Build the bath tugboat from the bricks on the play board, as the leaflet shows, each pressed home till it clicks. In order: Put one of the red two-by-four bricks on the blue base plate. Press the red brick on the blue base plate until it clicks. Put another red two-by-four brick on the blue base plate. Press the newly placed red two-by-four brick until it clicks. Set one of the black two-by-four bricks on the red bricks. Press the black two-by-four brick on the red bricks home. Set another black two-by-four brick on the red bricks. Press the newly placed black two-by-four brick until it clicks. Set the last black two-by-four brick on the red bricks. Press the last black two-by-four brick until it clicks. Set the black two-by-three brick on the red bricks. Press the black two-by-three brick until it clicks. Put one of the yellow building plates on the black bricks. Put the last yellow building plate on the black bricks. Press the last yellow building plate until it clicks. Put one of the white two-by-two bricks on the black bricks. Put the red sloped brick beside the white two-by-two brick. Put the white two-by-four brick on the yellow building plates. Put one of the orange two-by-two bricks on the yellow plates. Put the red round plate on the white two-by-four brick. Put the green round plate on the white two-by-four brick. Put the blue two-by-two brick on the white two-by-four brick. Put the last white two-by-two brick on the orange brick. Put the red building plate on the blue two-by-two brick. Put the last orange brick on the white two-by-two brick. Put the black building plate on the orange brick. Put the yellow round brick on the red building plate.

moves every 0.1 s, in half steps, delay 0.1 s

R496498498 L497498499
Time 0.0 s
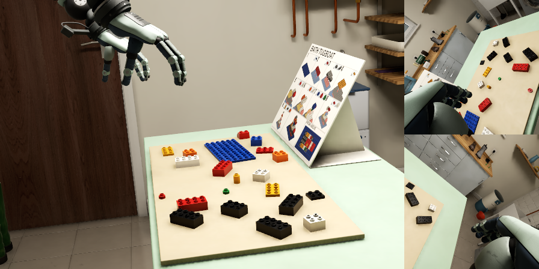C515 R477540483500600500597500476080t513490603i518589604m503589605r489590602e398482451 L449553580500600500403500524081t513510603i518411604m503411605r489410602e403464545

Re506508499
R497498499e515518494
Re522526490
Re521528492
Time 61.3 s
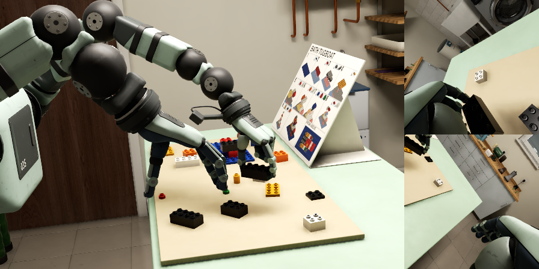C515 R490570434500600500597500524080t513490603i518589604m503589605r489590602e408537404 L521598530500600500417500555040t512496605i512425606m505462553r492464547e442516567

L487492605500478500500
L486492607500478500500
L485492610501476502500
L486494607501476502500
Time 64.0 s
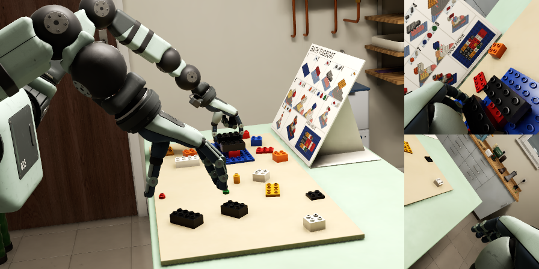C515 R490570434500600500597500524080t513490603i518589604m503589605r489590602e408537404 L509608625500600501402500482040t513496605i512425606m505462553r491463547e432514606

hold
hold
L498500497
L499502491e502504503
L500504488498500501500e503504505
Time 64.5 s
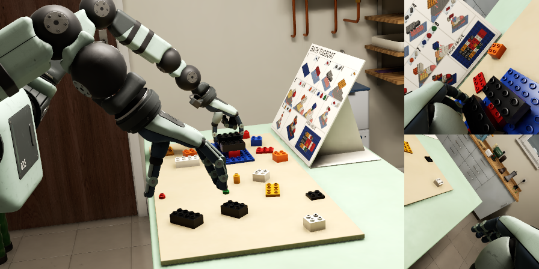C515 R490570434500600500597500524080t513490603i518589604m503589605r489590602e408537404 L509608624500600501402500482040t513496605i512425606m505462553r491463547e432514606

L501504490497502499500e505504501
L500502496e505504497
Le503504498
hold
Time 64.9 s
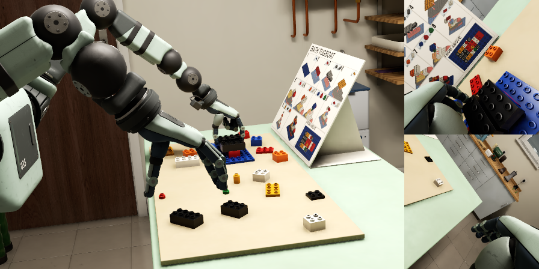C515 R490570434500600500597500524080t513490603i518589604m503589605r489590602e408537404 L510609622500600500401500483040t513496605i512425606m505462553r492463547e433514606

hold
L497500499
L499500498
L499502498
L499504498
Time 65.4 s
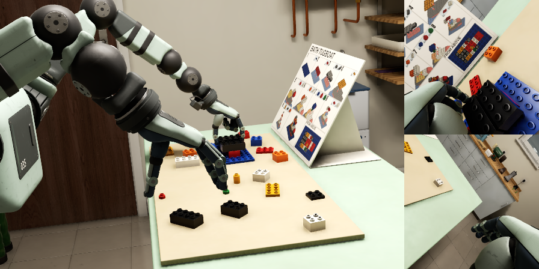C515 R490570434500600500597500524080t513490603i518589604m503589605r489590602e408537404 L510609622500600500401500483040t513496605i512425606m505462553r491463547e433515606

hold
hold
hold
Lt500490500i501510500
Lt501500500i500500501
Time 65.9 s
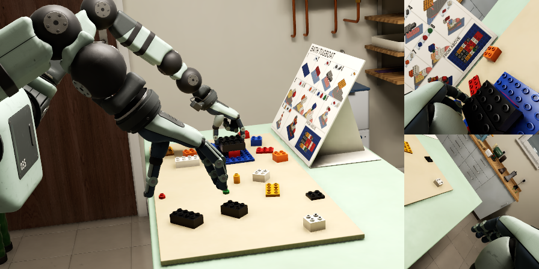C515 R490570434500600500597500524080t513490603i518589604m503589605r489590602e408537404 L510610622500600500401500483041t513496605i512424606m505462553r491463547e433515606

Lt500501500i500499500
hold
Lt500501500i500500499
Lt500501500i500499500
Lt500505500i500495500
Lt500506500i500494500m500501504r500501504
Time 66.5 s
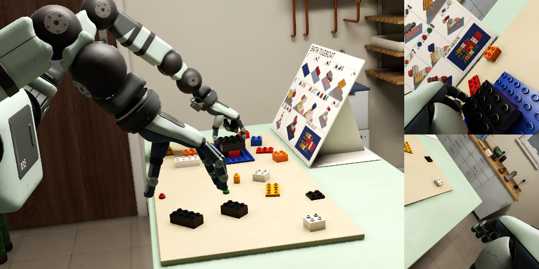C515 R490570434500600500597500524080t513490603i518589604m503589605r489590602e408537404 L510610622500600500401500483044t513499605i512422605m505462553r491463547e433515606

Lm500500505
Lm500500505r500501504
L498494501m500500505r500501504
L498484501m500501504r500501504
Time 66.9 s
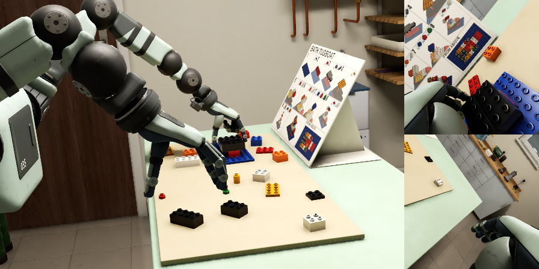C515 R490570434500600500597500524080t513490603i518589604m503589605r489590602e408537404 L510609622500600500401500483052t513504605i512417605m505463559r492465552e433515606

L498472501m500501503r500501503
L497466499r500501502
L497470499t499501500
hold
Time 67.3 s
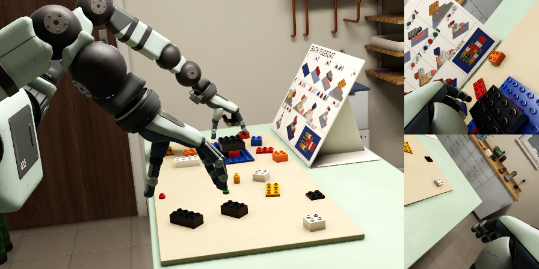C515 R490570434500600500597500524080t513490603i518589604m503589605r489590602e408537404 L510604621500600500401500483052t513504605i512417605m505464562r492466555e431512605

hold
hold
Lt500497500i500504500
Lt500493500i500508500
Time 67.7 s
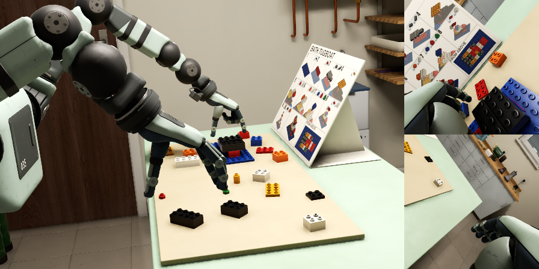C515 R490570434500600500597500524080t513490603i518589604m503589605r489590602e408537404 L510603621500600500401500483051t512505605i512418605m505464562r492466555e430512605

Lt500491500i500510500
L500500500t500490500i500510500
Lt500490500i500510500
Lt500490500i500511500
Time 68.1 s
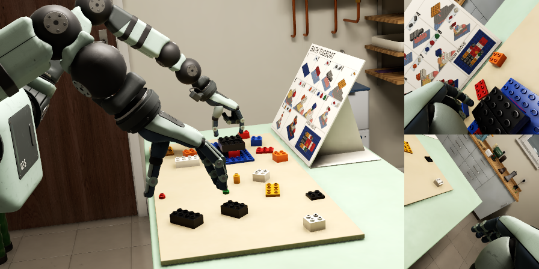C515 R490570434500600500597500524080t513490603i518589604m503589605r489590602e408537404 L510603621500600500401500483036t512495605i512429605m505464562r492466555e430512605

Lt500491500i500511500
L497498499t500492500i500512500
Lt500492500i500511500
L498498501502500499500t501491500i501511500
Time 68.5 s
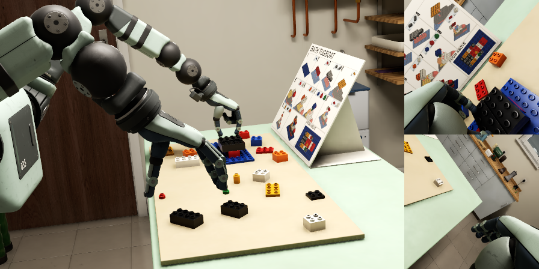C515 R490570434500600500597500524080t513490603i518589604m503589605r489590602e408537404 L510603621500600500401500483019t512484605i512442606m505464562r492466555e430512605

L498498501t500489500i500506500
Lt500493500i500502500
L498504501t500494498i501507498r500500499
L500512500t500498500i500501500r500499500
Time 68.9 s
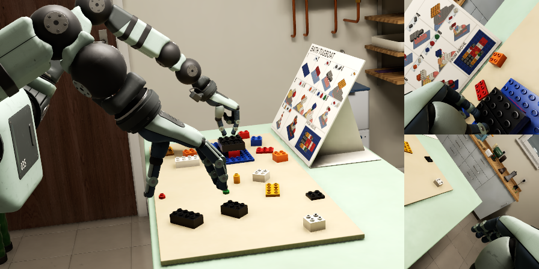C515 R490570434500600500597500524080t513490603i518589604m503589605r489590602e408537404 L510603621500600501401500483005t513474605i513450606m505464562r492466555e430512604

L500514500t500498500i500501500r500500501
L498510501t501493498i501505498m500500499r500500499
L496512500t501485495i502513495m500500497r500500497
L496518500t500498500i500498501m500500501r500501500
